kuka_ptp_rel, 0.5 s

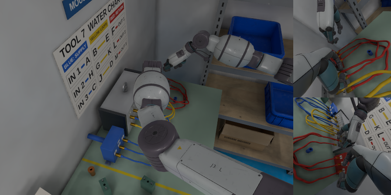R joints 27 51 -14 88 69 -58 -61, 711 -496 141, 35 -23 -91, 55 83 0, 13, tips 24 35 133, 26 81 135, 9 54 93. L joints 74 -6 -85 53 65 -47 -18, 744 -320 103, 20 12 -97, -27 96 7, 5, tips 26 -39 134, 29 -74 136, 9 -55 79. Torso joints 571. Base. Camera 299 428 961, 37 -58 -73, -85 -53 0

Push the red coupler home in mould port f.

R: PTP_REL {A1 0.08, A2 0.09, A3 0.09, A4 0.23, A5 -0.03, A6 -0.03, A7 0.15}
R: GRIP(12.9)
L: PTP_REL {A1 0.70, A2 0.70, A3 -1.80, A4 2.35, A5 -0.59, A6 0.71, A7 0.63}
L: GRIP(9.2)
L: SET_thumb({thumb_x -2.4, thumb_y -1.3, thumb_z -1.0})
L: SET_index({index_x -2.8, index_y -0.6, index_z -1.1})
L: SET_middle({middle_x 0.0, middle_y 0.7, middle_z 12.0})
